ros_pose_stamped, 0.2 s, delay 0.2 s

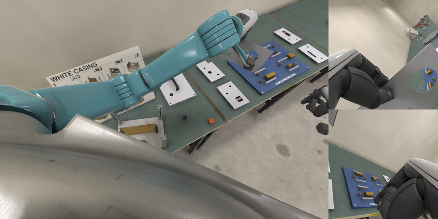R 507 -320 1155, 37 9 -92, 91 15 38, 0, tips 21 44 81, 17 47 124, 6 44 75. L 550 -28 1284, 51 -11 -85, -82 24 -52, 0, tips 16 -39 124, 21 -51 126, 4 -52 125. Base. Head 23 62. Camera 76 26 1587, 44 19 -88, 39 -92 0
right_pose: {position: {x: 0.5068, y: -0.3198, z: 1.1551}, orientation: {x: 0.632, y: 0.750, z: 0.158, w: 0.114}}
right_gripper: {position: 0.0000}
right_thumb: {thumb_x: 0.0206, thumb_y: 0.0437, thumb_z: 0.0807}
right_index: {index_x: 0.0174, index_y: 0.0466, index_z: 0.1241}
right_middle: {middle_x: 0.0060, middle_y: 0.0436, middle_z: 0.0745}
left_pose: {position: {x: 0.5502, y: -0.0280, z: 1.2842}, orientation: {x: -0.580, y: 0.768, z: -0.203, w: 0.179}}
left_gripper: {position: 0.0000}
left_thumb: {thumb_x: 0.0157, thumb_y: -0.0394, thumb_z: 0.1238}
left_index: {index_x: 0.0213, index_y: -0.0512, index_z: 0.1256}
left_middle: {middle_x: 0.0038, middle_y: -0.0518, middle_z: 0.1247}
base: {forward: 0.0000, left: 0.0000, turn_left: 0.000}
head: {pan: 0.401, tilt: 1.076}

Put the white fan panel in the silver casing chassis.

right_pose: {position: {x: 0.5068, y: -0.3202, z: 1.1553}, orientation: {x: 0.632, y: 0.750, z: 0.158, w: 0.114}}
right_thumb: {thumb_x: 0.0206, thumb_y: 0.0438, thumb_z: 0.0807}
right_index: {index_x: 0.0170, index_y: 0.0476, index_z: 0.1248}
right_middle: {middle_x: 0.0060, middle_y: 0.0436, middle_z: 0.0744}
left_pose: {position: {x: 0.5191, y: 0.0123, z: 1.2624}, orientation: {x: -0.452, y: 0.854, z: -0.207, w: 0.153}}
left_thumb: {thumb_x: 0.0179, thumb_y: -0.0516, thumb_z: 0.1196}
left_index: {index_x: 0.0202, index_y: -0.0414, index_z: 0.1217}
left_middle: {middle_x: 0.0042, middle_y: -0.0473, middle_z: 0.1222}
base: {forward: -0.0001, left: 0.0001, turn_left: 0.000}
